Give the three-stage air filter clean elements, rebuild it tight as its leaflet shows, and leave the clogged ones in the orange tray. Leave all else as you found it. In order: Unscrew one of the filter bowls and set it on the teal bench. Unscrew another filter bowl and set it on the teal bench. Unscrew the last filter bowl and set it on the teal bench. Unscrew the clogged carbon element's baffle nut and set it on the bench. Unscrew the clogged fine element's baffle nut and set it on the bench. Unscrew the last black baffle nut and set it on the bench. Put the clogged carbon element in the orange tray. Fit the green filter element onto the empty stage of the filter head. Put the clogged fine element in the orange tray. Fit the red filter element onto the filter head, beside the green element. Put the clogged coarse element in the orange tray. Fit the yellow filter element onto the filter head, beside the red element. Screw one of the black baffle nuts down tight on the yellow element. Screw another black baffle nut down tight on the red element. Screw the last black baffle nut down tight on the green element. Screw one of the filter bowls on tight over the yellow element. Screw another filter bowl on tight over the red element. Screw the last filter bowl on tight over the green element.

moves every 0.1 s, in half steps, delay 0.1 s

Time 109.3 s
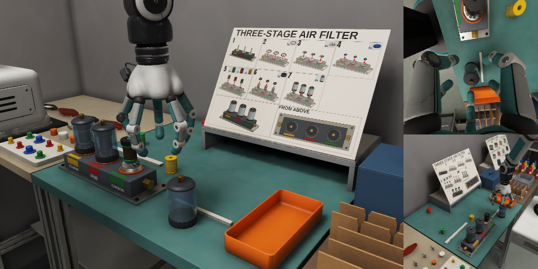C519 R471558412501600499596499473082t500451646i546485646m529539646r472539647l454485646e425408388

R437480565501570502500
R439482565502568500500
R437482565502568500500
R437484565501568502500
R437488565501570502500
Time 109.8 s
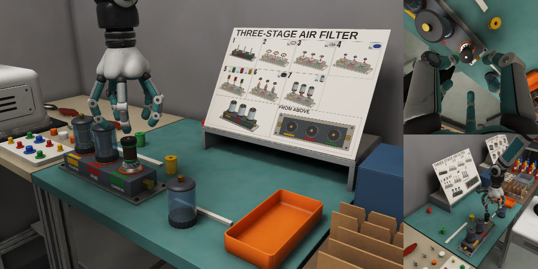C519 R453553430501600499559499420082t500451646i546485646m529540646r472540647l454485646e414405390

R439490565502570500500
R439492565502570500500
R447500557502568500500
R456510545501564502500
R473512528501546502500
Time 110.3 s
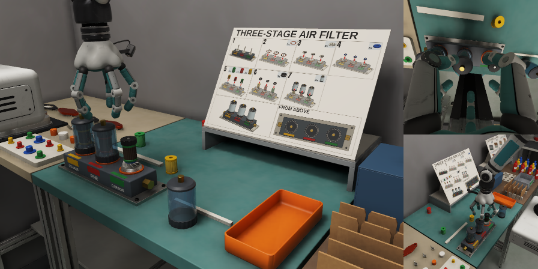C519 R437551447501600499498499400082t500451646i546485646m529540646r472540647l454485646e409406394

R491506512
R500500500502504500500
hold
hold
R500514498t500503500i497501500m498497500r502497500l503501500
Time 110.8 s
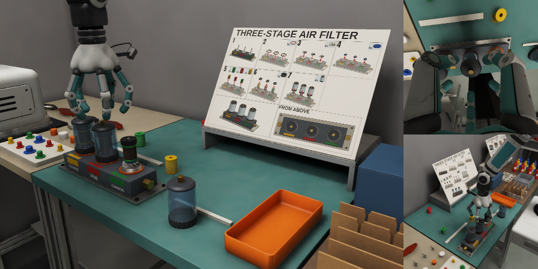C519 R434553450500600500483500401082t500451646i546485646m529540646r472540647l454485646e409406397

R501538496t500507500i493502500m496495500r504494500l506502500
R501550496t500510500i490503500m494492500r506492500l509503500
R501550496t500511500i489503500m493491500r507491500l511504500
R500536498t500511500i489503500m493491500r507490500l511504500
R500518498t500510500i490503500m493491500r506491500l510504500
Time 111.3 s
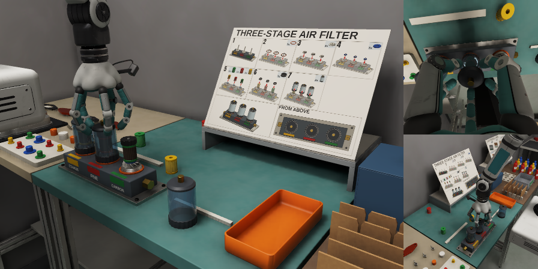C519 R434564450500600499484499401060t500463646i536488647m523531646r478531647l464488646e413410406

Rt500504499i494502498m496495498r504494498l506502498
R499500496t500508496i487504494m492489495r508489494l512504495
Rt500514493i480507490m488483490r513482489l519506490
Ri479508490m487483491l519507491
Rt500514494
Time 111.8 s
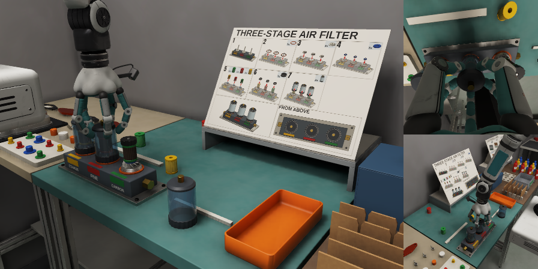C519 R434565450500600500484500401048t500468646i531489646m519526646r481526646l470490645e415411409

Rm488483491
hold
hold
R501498496
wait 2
R501498496500478500500
R501498496500452500500
R501498496500426500500
R501498496500406500500
R501498496500398500500m489483491r514485491
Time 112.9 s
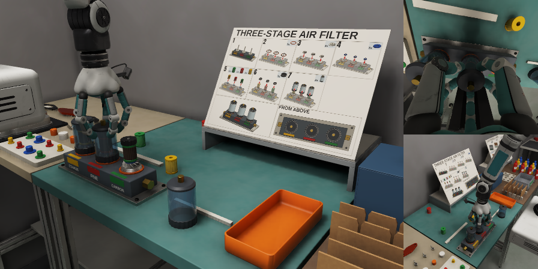C519 R434565450500600500517500401048t500468646i530490646m519526646r481525646l470490645e415411409

R501498496500396502500
R501498496500396502500
R501498496500398500500
R501498496500398500500
R501498496500396500500
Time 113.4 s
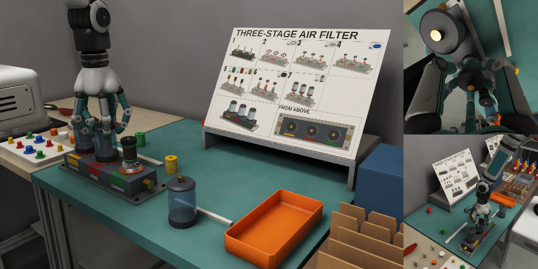C519 R434565450500600500591500459048t500468646i530489646m519526646r481526646l470490645e415411409

R501498496500396500500
R501498496500396500500
R501498496500398500500
R501498496500398500500
R501498496500396500500
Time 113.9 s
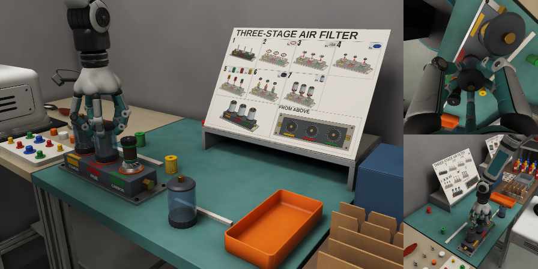C519 R434565449500600500585500553048t500468646i530489646m519526646r481526646l470490645e415411408

R501498496500396500500
R501498496500396500500
R501498496498396500500
R499498496498398500500
R499498496500398500500
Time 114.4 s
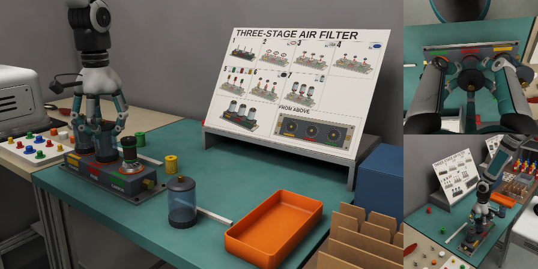C519 R435565449500600500503500600048t500469645i530490646m519527646r482526646l470490645e415411408

R499498496500396500500
R499498496500396500500
R499498496500396500500
R499498496500396500500
R499498496500396500500
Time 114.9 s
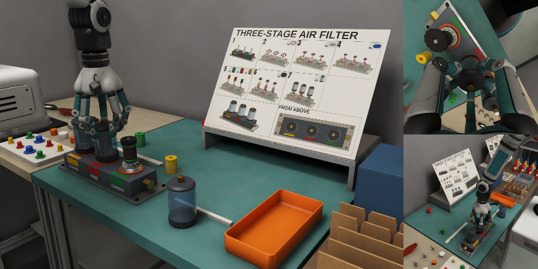C519 R435565450500600500419500558048t500469645i530490646m519527646r481526646l470490645e415411408

R499498496500398500500
R499498496500398498500
R499498496500396498500
R499498496500396500500
R499498496500404500500i480509490m490482491
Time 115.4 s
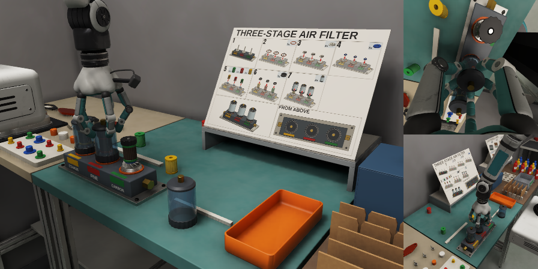C519 R434565450500600500406500465048t500468646i530490646m519526645r481526646l470490645e414411408

R501498494500440500500
hold
hold
hold
R501498496500500500500
hold
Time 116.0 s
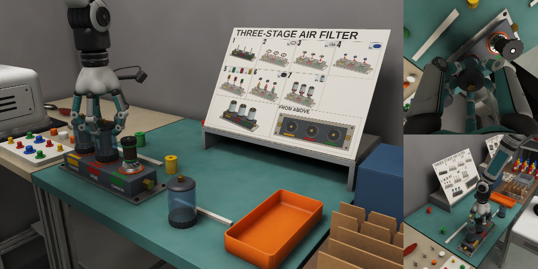C519 R434565450500600500432500426048t500468646i530490646m519526646r481526646l470490645e414411408

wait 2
R501498496500504500500t500508497i488505495m493489496r508490496l511504496
R499498496500506500500t500501499i498501499m499498499r502498499l502501499
R499498494500506500500t500499500i501500500m500501500r499500500l500499500
R501500496500506500500l499500500
R501500496500508500500t500500499i501501500m500501500r500501500
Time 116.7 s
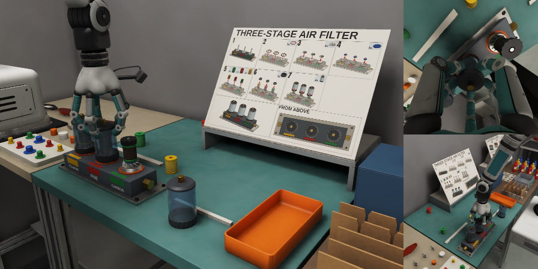C519 R434565449500600500430500428051t500466646i532489646m520527646r480527646l468489646e414411408

R501498496500516500500t500499500m501501500r500501500
R499498496500548500500t500498500i503500500m502502500r499502500l498499500
R501500496502584500500t500498500
R500500498502600500500m501501500
R500498498500602500500
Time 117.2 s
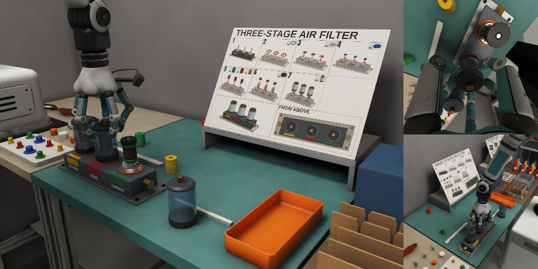C519 R434565449500600500406500467056t500464646i534489646m522529646r479529646l466489646e415411408

R500498498500602500500
R500498498500604500500r499501500l499500500
R500498498500604500500t500499500i501500500m501501500
R500498498500602500500t500498500r499501500l498499500
R501498496500602500500t500498501i501500500r499501500
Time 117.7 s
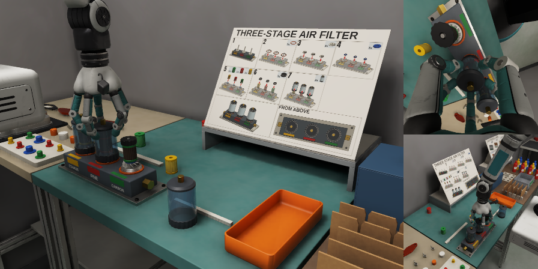C519 R434565449500600500420500560058t500463646i535489646m522530646r478530646l465489646e414411408

R501498496500602500500
R500498498500604500500m500501501
R500498498500604500500
R500500498500602500500
R501500496500602500500
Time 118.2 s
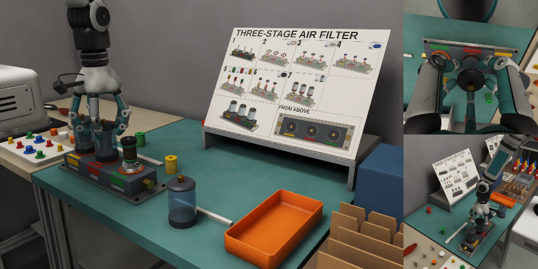C519 R434565449500600500506500600061t500461647i536489646m523531647r477531646l464488646e414411408

R501498496502602500500
R501498496502602500500
R500498498500604500500
R500498498500604500500i501500500
R500498498500602500500
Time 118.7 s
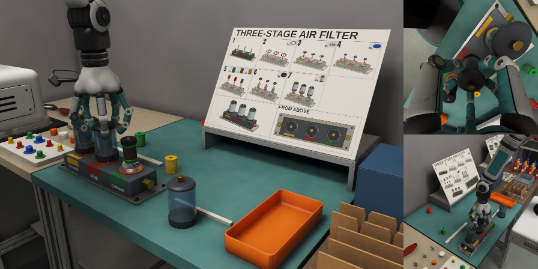C519 R434565449500600500586500551061t500461647i536489646m523531647r477531646l464488646e414411408

R501498496502588500500
R501500496502550500500
R499500496500516500500
R500498498
R500498498
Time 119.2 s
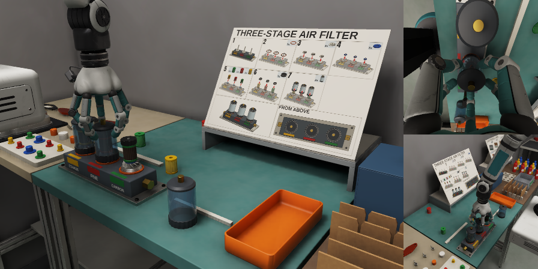C519 R434565449500600500600500501061t500461647i537489646m523531647r477531646l464488646e414411408

hold
Rm499499499
R500498498500498500500t500504500i497501500m497496499r502497500l503501500
R500498498500494500500t500505500i493502500m497496500r503497500l506502500
R501498496500492500500t500505500i494501500r503497500l508503500
R501498496500490500500t500505500i496501500m498496500r503497500l504502500
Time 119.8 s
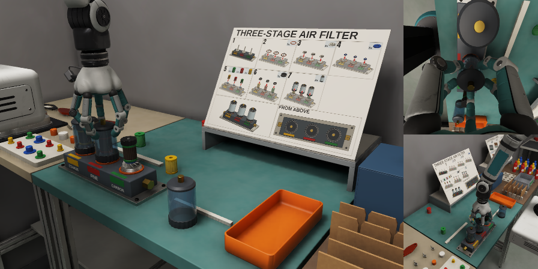C519 R434565450500600500600500504054t500465647i533490646m520528646r479528646l467489646e414411408

R501498496500480500500t500502500i501500500m500499500r502496500l499500500
R501500496502468500500t500499500r501499500
R501500496502444500500t500506497i492502497m495493497r504495497l508503497
R499498498500416500500t500513495i483505493m490486493r509488494l517506494
R499498498500400500500t500518493i475507489m486480489r514482490l523508490
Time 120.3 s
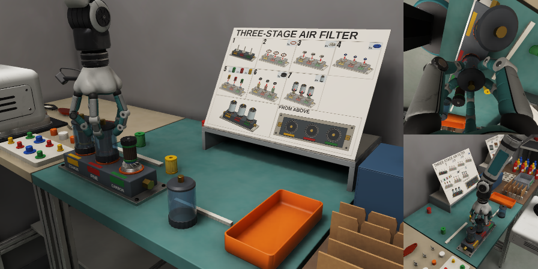C519 R435565449500600500592500539050t500467646i533490646m520527647r481526646l470490646e414411408

R500498498500396500500i477506490m486480489l522507490
R500498498500396500500
R500496498500396500500m487480489r515483490
R499496498500396500500i478505490
R499498498500396500500
